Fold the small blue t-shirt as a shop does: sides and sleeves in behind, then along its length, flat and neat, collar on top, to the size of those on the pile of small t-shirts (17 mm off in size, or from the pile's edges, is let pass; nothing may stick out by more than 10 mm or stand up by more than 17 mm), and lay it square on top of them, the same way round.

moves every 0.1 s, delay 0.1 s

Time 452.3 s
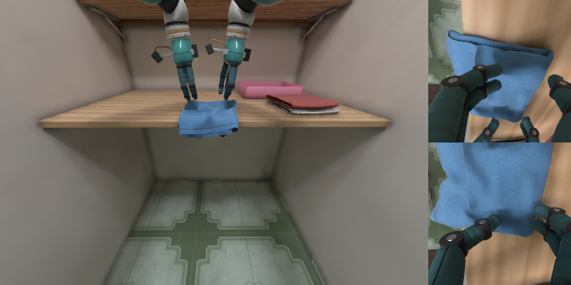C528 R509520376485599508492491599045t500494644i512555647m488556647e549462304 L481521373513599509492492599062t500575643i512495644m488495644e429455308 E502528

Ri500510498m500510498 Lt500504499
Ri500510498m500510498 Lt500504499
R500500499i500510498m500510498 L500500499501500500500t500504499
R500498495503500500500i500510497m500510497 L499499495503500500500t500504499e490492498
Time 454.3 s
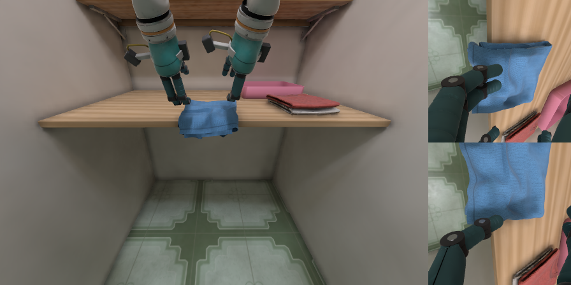C528 R510517350485583554501446584076t500496642i512589637m488590637e589458297 L478519351510584554500446584087t500600630i512496644m488495644e406443299 E502528

R501505482506500500500t500501500i500503499m500503499 L500504483506500501500t500499501
R502506483506500500500i500504498m500503498 L499506484506500501500t500498502
R502508483506500500500t500500499i500504497m500504497 L498508485506499501500
R502508484506500500500t500500499i500504497m500504497 L499509486506499501500t500499500
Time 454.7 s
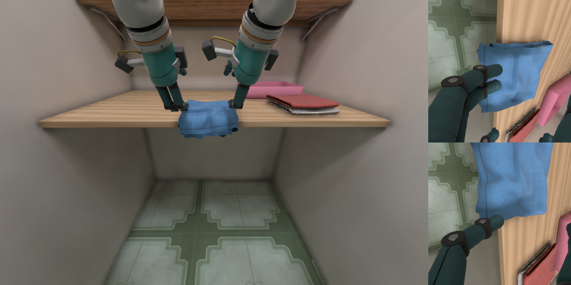C528 R510519343485577561501438578079t500497642i512594636m488593636e592461296 L478521344508579561500438579086t500598632i512496644m488495644e405444299 E502528

R501509486506500500500i500504497m500502498e500505500 L500509487506499501500
R501509488506500500500t500501500i500502499m500501500e499507500 L500509489506499501500t500501499
R501509489506500499500t500501499i500502499m500501500 L499510491506499501500t500498502
R501510491505500499500 L500510493506500501500t500497503
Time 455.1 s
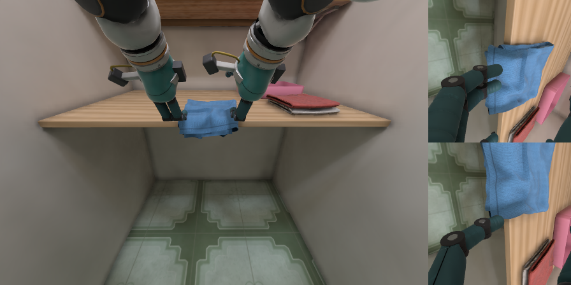C528 R511523336485571569500430572083t500498641i512598633m488597633e592466296 L478525338506572569500431572085t500598632i512496644m488495644e407450301 E502528

R500511495505500500500i500502498m500502498 L501510495505500501500t500498502e509508505
R500509497504500500500m500503498 L501508497504499501500t500501499e508508504
R500505498502500500500 L500504499t500503498e504505502
Ri500501500
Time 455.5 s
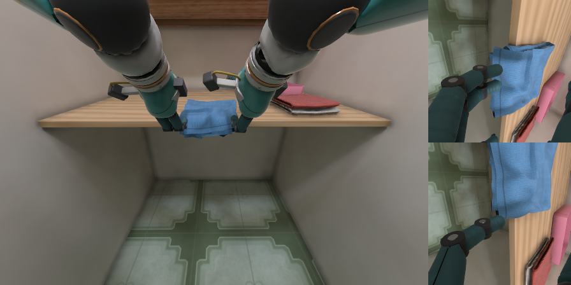C528 R511526335485567573500426567084t500498640i512599631m488599632e592469296 L478527337505568573500426568084t500596633i512496644m488495644e409453303 E502528

Ri500500501
R500499501i500500501 Lt500501499
Ri500499500 Lt500501499
Ri500501499
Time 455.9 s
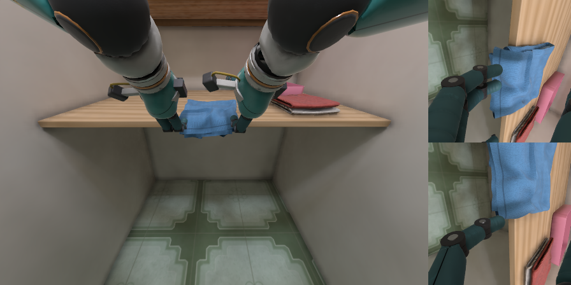C528 R511527335485567573500426567085t500498640i512600631m488600631e592470296 L478528337505568573500426568086t500598631i512496644m488495644e410453303 E502528

R500505499501500500500t500501500i500503497 L500505500501500500500
R500512498502500500500i500503497 L500511500502499501500
R500516498502500500500i500503497 L500516499502499501500t500499501
R500516498503500500500i500503497 L500518499502499501500
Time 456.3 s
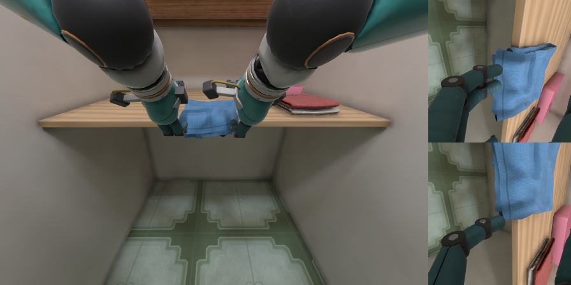C528 R511530334485565574500425566084t500499640i512599632m488600631e592472296 L478531337504566575500425566087t500599631i512496644m488495644e411455303 E502528

R500517498503500500500i500503497e497511499 L500518498503499501500
R500516500502500500500 L500516498
R500516501502500500500 L500515499502500500500
R499516500i500503497 L500514500502500500500t500501499e506511502
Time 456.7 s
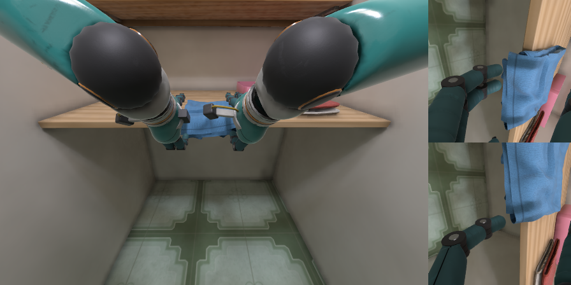C528 R511538334485563576500423563083t500499640i512598634m488600631e590477295 L478539336502564577500423564086t500598632i512496644m488495644e413463304 E502528

R499515500501500500500 L500514502e506508502
R500513502501500500500 L500514503501500500500
R500512503501500500500i500503497 L500513504t500499500
R500513503501500500500 L500514504501500500500t500499500e506506501
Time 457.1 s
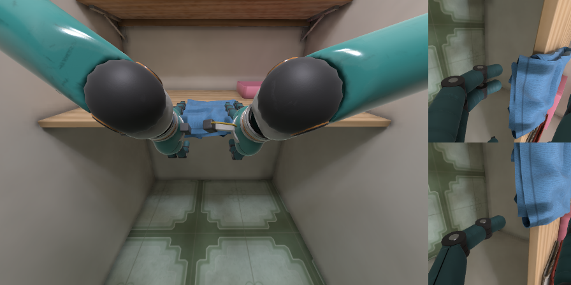C528 R511543335485561578500422562082t500499640i512596635m488600631e589482295 L478544337502562578500422562087t500599631i512496644m488495644e415467305 E502528

R501509502 L500509503
Ri500504497 L500503502t500498502
Ri500504497 Lt500497503
hold
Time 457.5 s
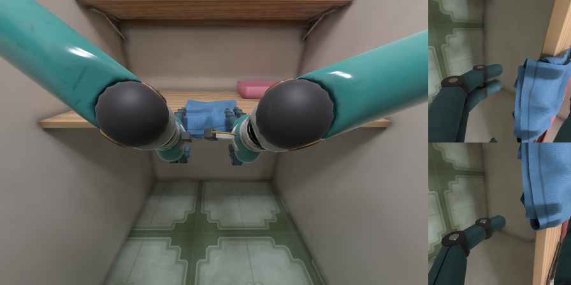C528 R511547335486561578500421562082t500499640i512596635m488600631e589485294 L478548338502562579500421562085t500597632i512496644m488495644e417469305 E502528

Rt500499500i500503497 Lt500500501i500493502m500493502
Ri500503497 Lt500502498i500495500m500495500
Ri500503497 Lt500503497m500495500
Ri500503497 Lt500503497i500495500m500495500
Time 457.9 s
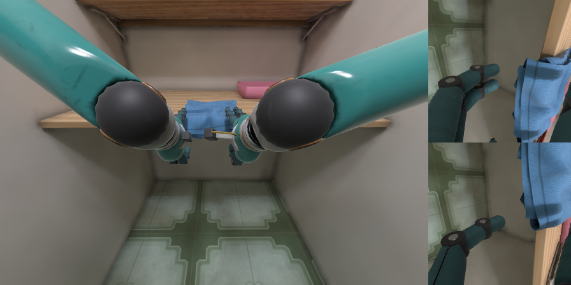C528 R511547335485561578500421562084t500498640i512598633m488600631e589485294 L478548338502562579500421562089t500597632i512491645m488491645e417469305 E502528

Lt500501500i500494501m500494501
Lt500498502i500493501m500493501
Ri500503497 Lt500499501i500493501m500493501
Lt500502499i500493501m500493501
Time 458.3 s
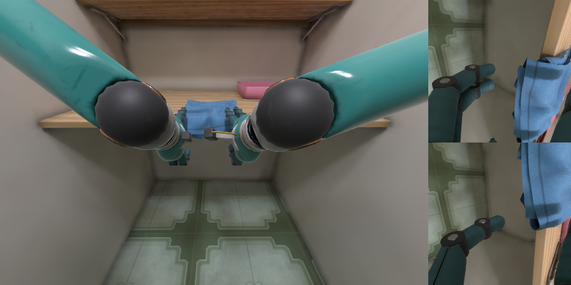C528 R511547335485561578500421562084t500498640i512597634m488600631e589485294 L478548338502562579500421562096t500598632i512485646m488485646e417469305 E502528

Lt500502498i500493501m500493501
Ri500504497 Lt500502499i500493501m500494501
Lt500501499
Lt500502498i500497500m500497500
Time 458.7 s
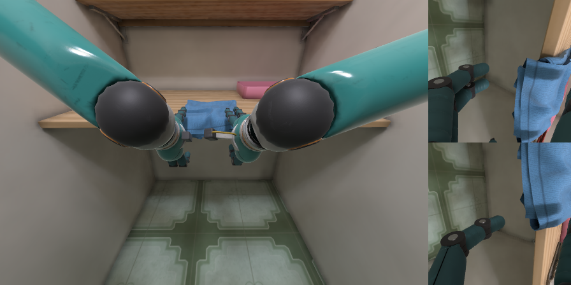C528 R511547335485561578500421562083t500498640i512597634m488600631e589485294 L478548338502562579500421562105t500600630i512477647m488477647e417469305 E502528

Ri500503497 Lt500501499
Rt500496501i500503497 Lt500501499
Rt500494500i500503497
Ri500503497
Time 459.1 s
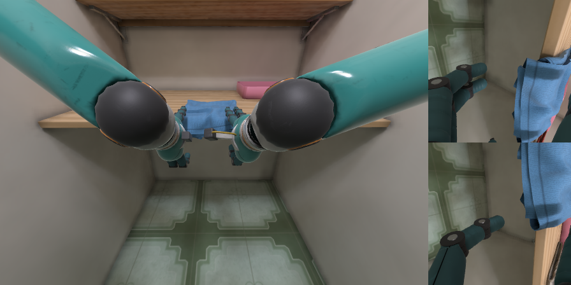C528 R511547335485561578500421562086t500496641i512598633m488600631e589485294 L478548338502562579500421562108t500601629i512476647m488475647e417469305 E502528

Rt500494500 Lt500499501
Rt500494501
Rt500493501
Ri500503497 Lt500501500
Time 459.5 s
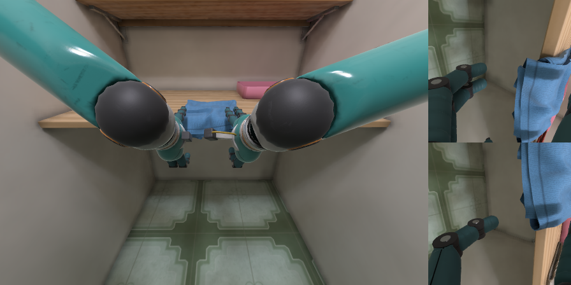C528 R511547335485561578500421562093t500489641i512598634m488600631e589485294 L478548338502562579500421562108t500600630i512476647m488475647e417469305 E502528

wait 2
Ri500503497 Lt500499501
Lt500499501
hold
Ri500504497
hold
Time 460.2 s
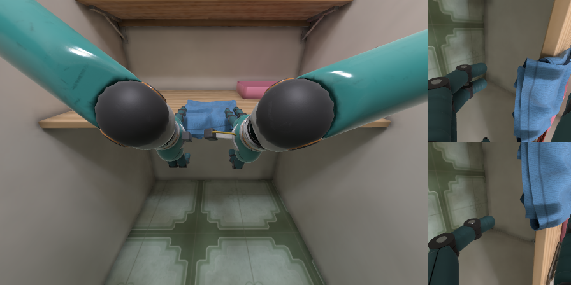C528 R511547335485561578500421562096t500485642i512595635m488600631e589485294 L478548338502562579500421562108t500600630i512476647m488475647e417469305 E502528

R499500502 L500499502
R499499506i500503497 L501498504
R499499508i500503497 L502497507
R500499510i500503497 L502497509
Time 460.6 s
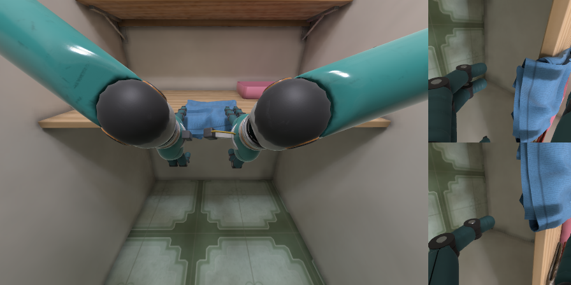C528 R511546337485561578500421562097t500485642i512599633m488600631e589485294 L478547340502562579500421562107t500600630i512476647m488475647e417468305 E502528

R499498511i500503497e498494503 L502497511
R499497512e498493503 L501496512
R498498512e498496502 L501497513
R498499512i500503497e498498502 L502499513
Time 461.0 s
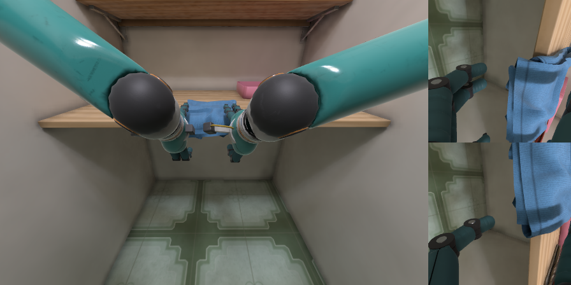C528 R510546341485561578500421562097t500485641i512597634m488600631e588483295 L479546344502562579500421562107t500600630i512476647m488475647e417467305 E502528

R498499511e497498502 L502500513
R499499512i500503497e498497501 L502499513t500501499
R499499513e498497501 L501498513
R500500512i500504497e498498501 L500500512
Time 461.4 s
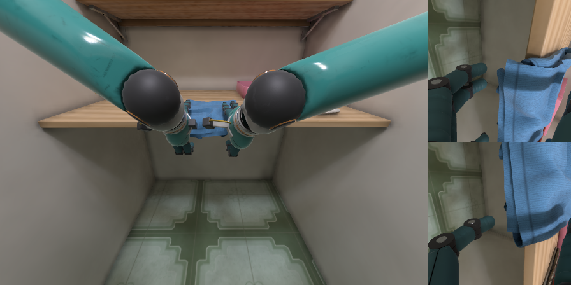C528 R510545346485561578500421562096t500485641i512596635m488600631e587482296 L479545350502562579500421562108t500600630i512476647m488475647e418466306 E502528

R500499511i500504497e499498501 L499501512
R500498511e499498501 L499501512
R500500509i500503497e499499501 L499501510
R500500507i500503497e499499501 L500500508
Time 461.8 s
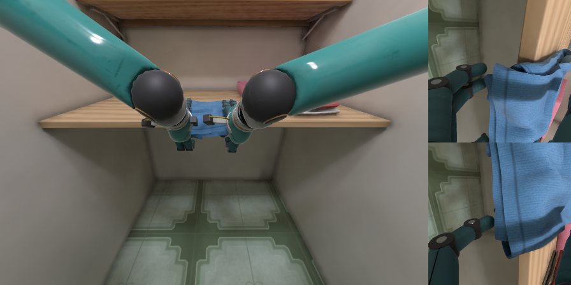C528 R510545351486561578500421562097t500485641i512599633m488600631e586481296 L479546355502562579500421562108t500601629i512476647m488475647e418466306 E502528

R500500505i500503497e499499501 L500499505
Ri500503497
hold
hold
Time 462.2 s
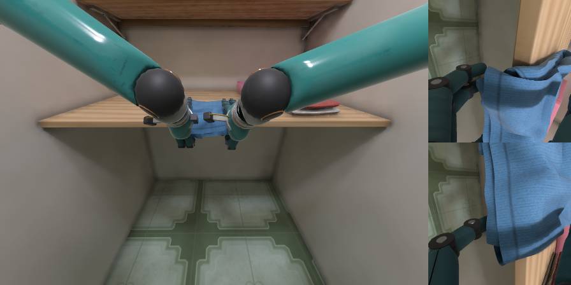C528 R510545354485561578500421562097t500485641i512598634m488600631e586480297 L479545357502562579500421562108t500601629i512476647m488475647e418465306 E502528

Ri500503497 L499499501
R501499500 L499498502
R501498500 L500497502
R500497500i500503497 L500496502
R499497501 L499495501
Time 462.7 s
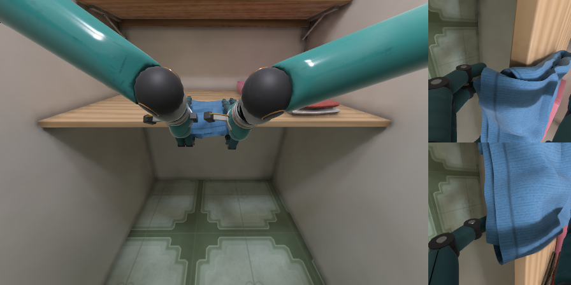C528 R510544354485561578500421562096t500485641i512596635m488600631e586480297 L479545358502562579500421562108t500601629i512476647m488475647e418465306 E502528

R499496501 L499494500
R500495500i500504497 L500493500
R501494500i500504497 L500492500
R501493499 L500492499e501491500
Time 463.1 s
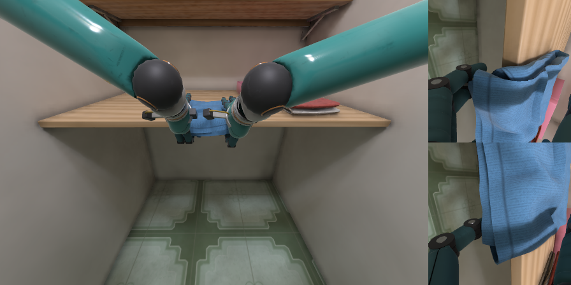C528 R509543354485561578500421562096t500485641i512596635m488600631e586479297 L479542358502562579500421562108t500601629i512476647m488475647e417463306 E502528

R500493498i500503497 L499493498
R499493498i500503497 L499493497
R499493497i500503497 L499493496
R500492496i500503497 L500492495
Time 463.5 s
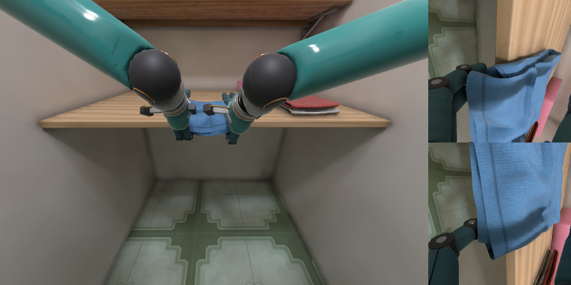C528 R509540353485561578500421562097t500485641i512598633m488600631e587477297 L478539357502562579500421562108t500601629i512476647m488475647e416460305 E502528

R500492496 L499493494
R500493496 L500493493
R500494496i500503497 L500493494
R500494496 L500493494
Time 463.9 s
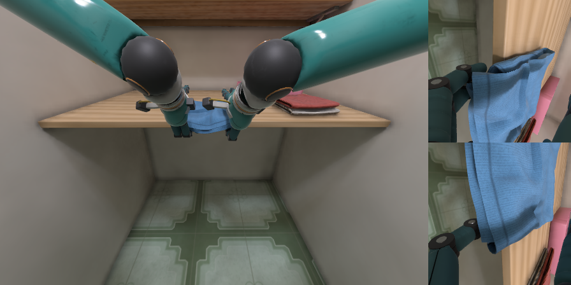C528 R509537351485561578500421562096t500485641i512597634m488600631e588476297 L478536355502562579500421562108t500601629i512476647m488475647e415458305 E502528

R500493497e500493501 L499494494
R500494498i500504497 L500494495
R500494498 L500494495
R500494498 L500494496
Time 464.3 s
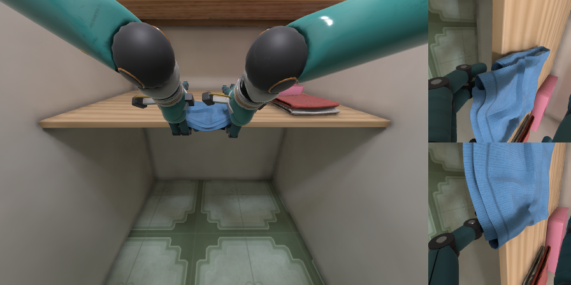C528 R510534350486561578500421561096t500485641i512596635m488600631e588474297 L478533352502562579500421562108t500601629i512476647m488475647e414457304 E502528

R500493498i500503497 L500493496
R500494498i500503497 L500492497
R500494498i500503497 L500492497
R500495499i500503497 L500493498e500492499
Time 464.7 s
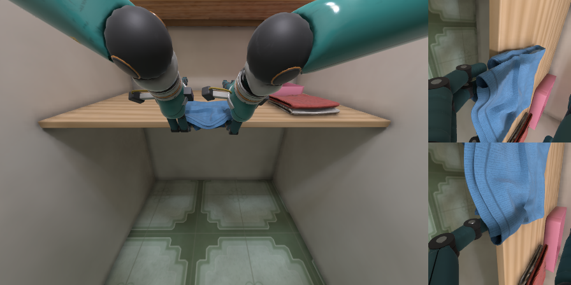C528 R510531349485561578500421562097t500485641i512598633m488600631e589472297 L478530350502562579500421562108t500601629i512476647m488475647e413455304 E502528

R500496500 L500494499
R500498500
hold
Ri500503497
